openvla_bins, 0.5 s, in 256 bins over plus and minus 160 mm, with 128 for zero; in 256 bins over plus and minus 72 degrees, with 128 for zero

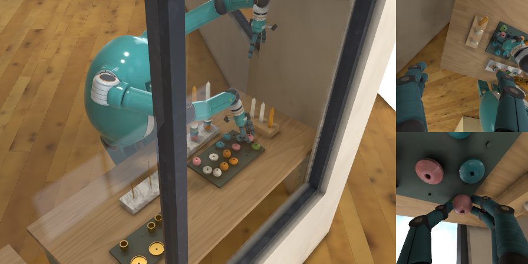R 240 23 2031, 40 76 51, 29 -63 72, 30, tips 0 -24 146, 12 23 147, -12 22 147. L 269 -392 2000, -1 75 67, -44 59 -67, 126, tips 0 75 145, 12 -74 147, -12 -74 147. Base. Camera 1432, 1 -75 -67

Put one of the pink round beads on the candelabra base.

107 115 92 129 119 119 30 128 129 128 128 127 128 128 127 128 128 128 128 128 128 128 255 128 128 128 128 128 128 128 128 128 128 128 128
